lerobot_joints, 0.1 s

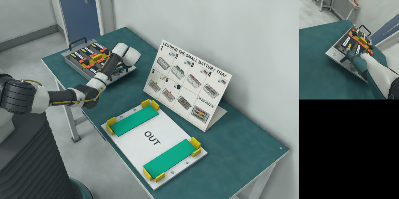R joints 50 11 62 43 -96 -65, 609 -233 46, -1 -1 -100, 39 92 -1, 0, tips 64 96 80, 22 60 91, 5 62 95, -12 57 90, -32 69 92. Torso joints 335. Base. Camera -469 -899 1104, 65 29 -70, 40 -92 -1
{"j1.pos": 49.8, "j2.pos": 11.3, "j3.pos": 61.6, "j4.pos": 42.8, "j5.pos": -95.9, "j6.pos": -64.8, "grip.pos": 0, "thumb_x.pos": 64.4, "thumb_y.pos": 95.7, "thumb_z.pos": 80.1, "index_x.pos": 22.4, "index_y.pos": 60.4, "index_z.pos": 90.5, "middle_x.pos": 5.2, "middle_y.pos": 61.7, "middle_z.pos": 95.1, "ring_x.pos": -12.4, "ring_y.pos": 57.1, "ring_z.pos": 89.9, "little_x.pos": -31.6, "little_y.pos": 69.2, "little_z.pos": 91.6, "t1.pos": 334.5, "forward.pos": 0.0, "left.pos": 0.0, "turn_left.pos": 0.0}

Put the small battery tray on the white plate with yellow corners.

{"j1.pos": 50.4, "j2.pos": 11.5, "j3.pos": 62.8, "j4.pos": 43.1, "j5.pos": -96.8, "j6.pos": -63.8, "grip.pos": 0, "thumb_x.pos": 64.2, "thumb_y.pos": 95.8, "thumb_z.pos": 79.5, "index_x.pos": 22.4, "index_y.pos": 54.5, "index_z.pos": 80.5, "middle_x.pos": 5.2, "middle_y.pos": 54.7, "middle_z.pos": 84.1, "ring_x.pos": -12.4, "ring_y.pos": 51.1, "ring_z.pos": 78.9, "little_x.pos": -31.4, "little_y.pos": 68.4, "little_z.pos": 91.3, "t1.pos": 334.7, "forward.pos": 0.0, "left.pos": 0.1, "turn_left.pos": 0.0}
